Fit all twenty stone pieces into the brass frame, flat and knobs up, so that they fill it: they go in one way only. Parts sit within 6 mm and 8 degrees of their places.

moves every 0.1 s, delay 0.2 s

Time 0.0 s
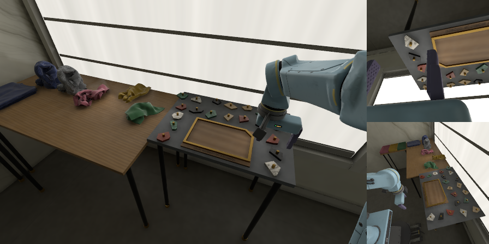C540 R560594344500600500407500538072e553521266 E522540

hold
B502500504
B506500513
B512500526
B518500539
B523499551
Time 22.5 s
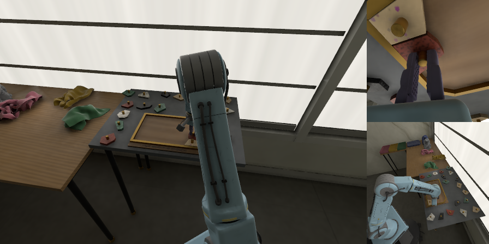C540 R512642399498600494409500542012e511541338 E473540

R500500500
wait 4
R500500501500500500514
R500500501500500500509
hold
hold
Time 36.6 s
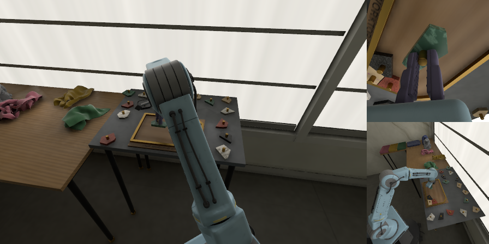C540 R476630405489599491434500575012e493547337 E473540

R538504489500482499500
R523512493500489500500
R510522497500495500500
R502519499
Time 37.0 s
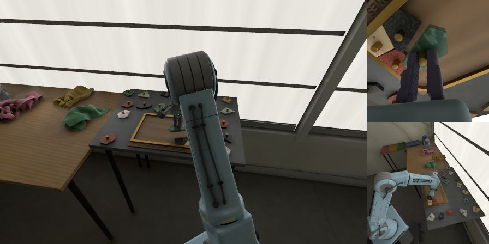C540 R495632400492599488414499551012e505541336 E473540

R501507500
hold
hold
hold
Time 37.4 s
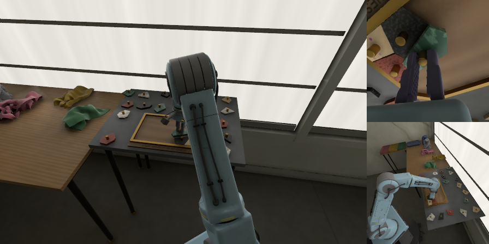C540 R496638400493599488413499548012e505542338 E473540

R500501502
R500502503
R500503503
R500504502500501500500
R500506501
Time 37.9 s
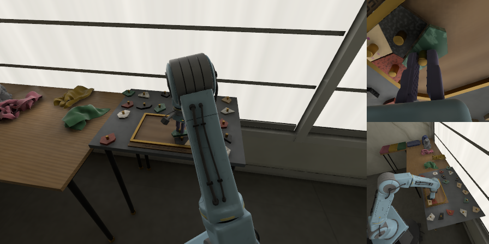C540 R496639400493599488413500549012e505543339 E473540

R501505499
R501504499
R501503499
R500503499
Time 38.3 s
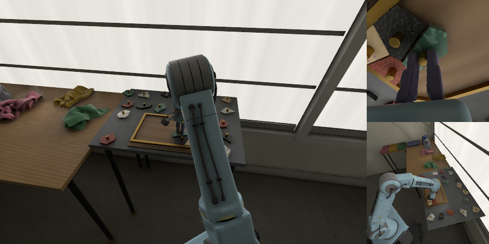C540 R496641400493599488413500549012e505544340 E473540

R500502499
hold
R500501500
hold
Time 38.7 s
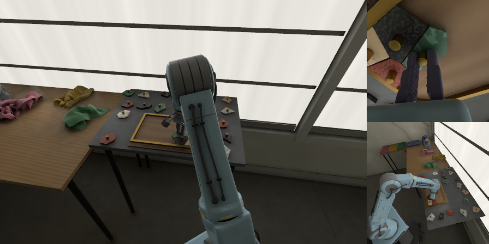C540 R497642400493599488413500549012e505544340 E473540

hold
R500501500500500500515
R500501500500500500509
hold
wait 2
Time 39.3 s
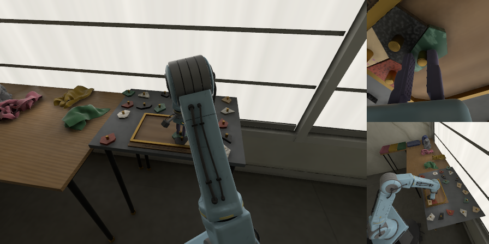C540 R497643400493599488413500549023e505544340 E473540

hold
R500492500
R498480501
R492476508499505501500
R485486519497514502500
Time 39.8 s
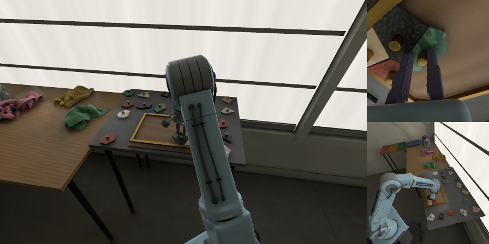C540 R497642400493599488413500549021e505544340 E473540

R476494531495525503500
R467495542494535506500
R463494549494540508500
R463496551495541509500
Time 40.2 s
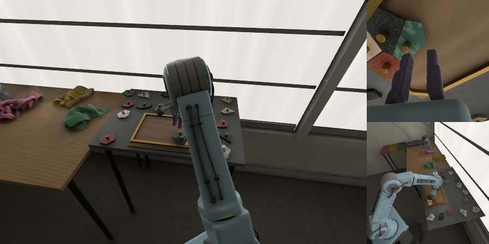C540 R490634408488598486425500566021e503547343 E473540

R463498551497542510500
R462499550499542511500
R463500549500542511500
R465502548502542510500
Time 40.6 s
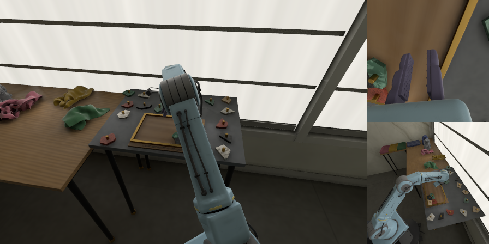C540 R474632429469595492477500597021e498563355 E473540

R468504545503540509500
R469503542505538509500e480529505
R471504538506535508500
R475507532506530506500
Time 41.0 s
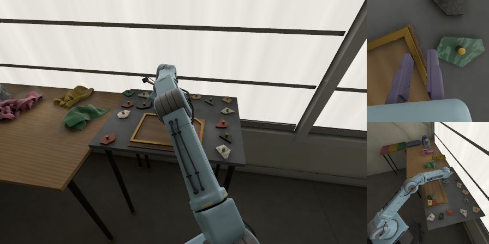C540 R459633449458589516537501593021e493578361 E473540

R482509525505523504500
R490506514503513503500
hold
R501499502
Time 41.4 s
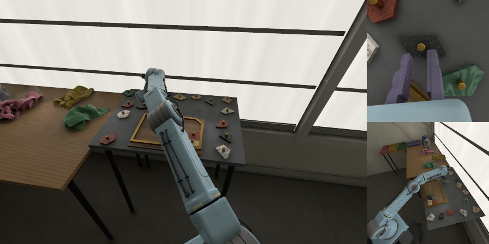C540 R448636463463584540574500568021e486592363 E473540

hold
hold
hold
R500501500
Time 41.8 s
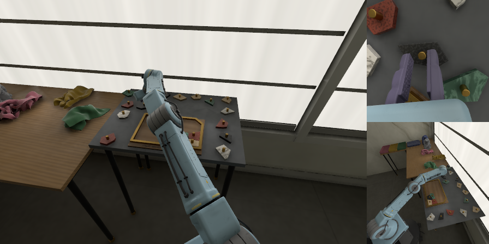C540 R447636464463583542576501565021e486593363 E473540

R498509499501500499500
R496517497
R496517497
R498512498
R499507499
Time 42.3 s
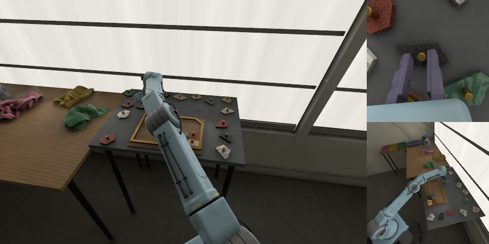C540 R447640464464583543576499565021e484593363 E473540

R499504500500500500487
hold
hold
hold
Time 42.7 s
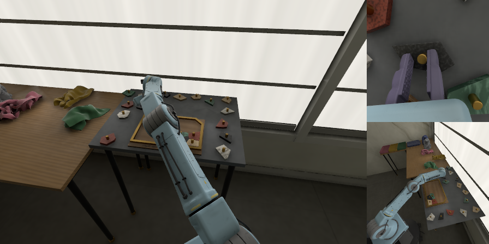C540 R446644463464583543576499565018e483594362 E473540

hold
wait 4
R500499500
R500495500
R501482500
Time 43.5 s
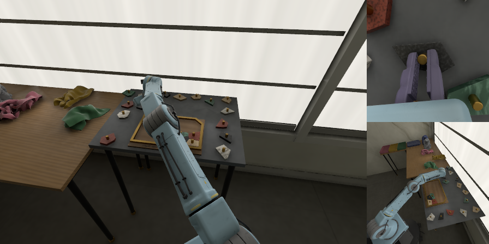C540 R446644463464583543576499565012e483594362 E473540

R503469499500498500500
R512468493500491500500
R523476486499482500500
R532484480499476500500
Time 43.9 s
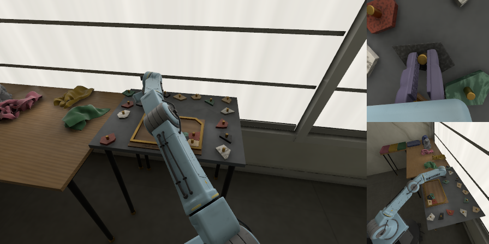C540 R447637463464583543575499566012e485591362 E473540

R536492478500472500500
R538496476500469500500
R542497474499466500500
R547497471499463500500
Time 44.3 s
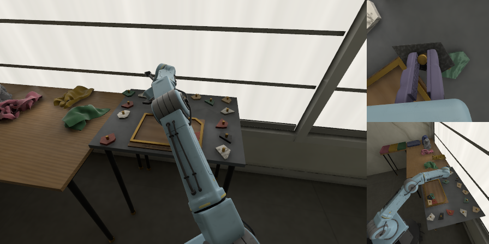C540 R459629456452583529550499587012e493577361 E473540

R547498469499462500500
R549500467499460500500
R551502466499459500500
R551503467499460500500
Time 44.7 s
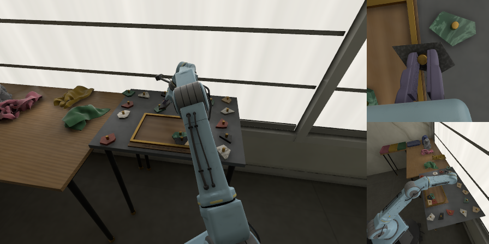C540 R478628443444583500499499600012e509572363 E473540

R550504467499460500500
R550505468499461500500
R541505474499468499500
R530507481500476499500
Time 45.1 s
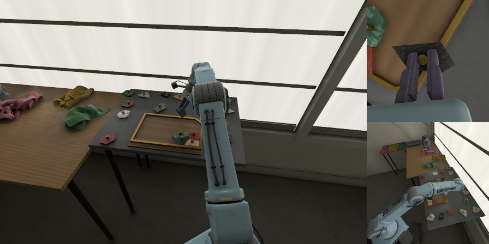C540 R500629429454583468442499581012e522572365 E473540

R517517489500485500500
R507524495
R502518499
R501505500500499499500
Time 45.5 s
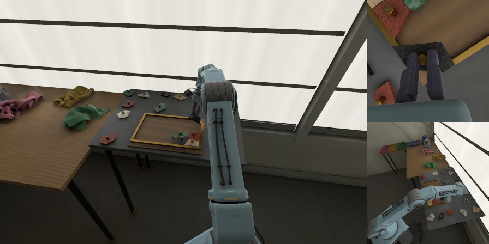C540 R514633421468583454417499555012e527571365 E473540

hold
R499500500500500500500
hold
hold
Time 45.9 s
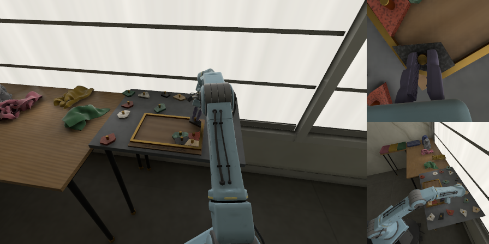C540 R514637420470583453416500554012e527573366 E473540

hold
R500501500500501500500
R499502501500502500500
R499504501
R500505500
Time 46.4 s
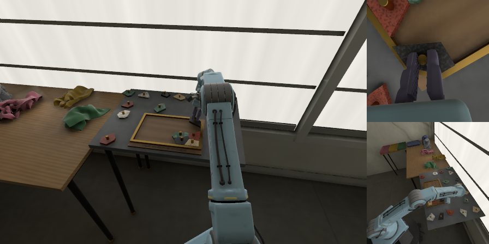C540 R514638420469583454416499554012e527573366 E473540

R500505500
R501505501
R502504501
R502503501
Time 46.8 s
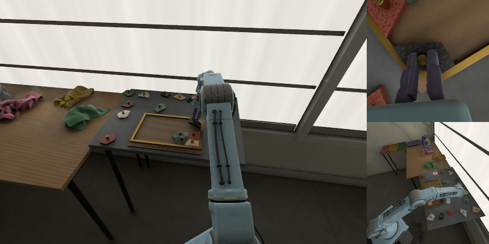C540 R514640420469583454417499555012e527573366 E473540

R501503501
R501503501
hold
hold
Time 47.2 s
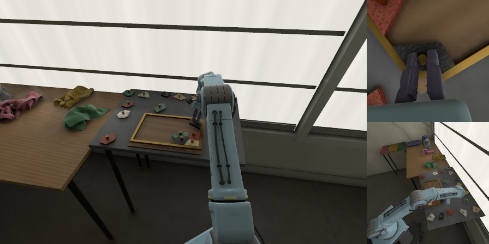C540 R515642421469583454417499555012e527575367 E473540

R500501500500500500514
R500501500500500500509
hold
hold
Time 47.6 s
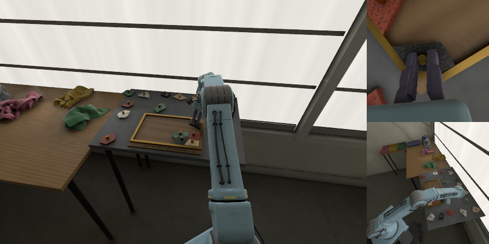C540 R515642421469583454417499555016e527575367 E473540

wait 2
R500496500
R498483501
R501475502501500499500
R512483502506499496500
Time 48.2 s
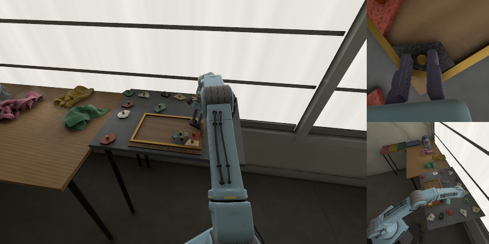C540 R515641421469583454417499555021e527575367 E473540

R527495501511498492500
R541498500516497489500
R551498500520496487500
R555501500521496487500e503466476
